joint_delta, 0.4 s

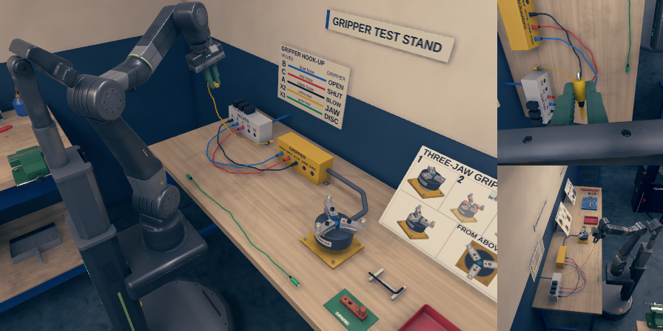R joints -28 -9 74 -7 102 116, 347 52 1302, 26 0 -97, -97 -1 -26, 13. Torso joints 405. Base. Camera -210 -913 1764, 47 66 -59, 81 -59 -2

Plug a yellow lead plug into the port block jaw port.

R503502494501503497487 B500500500
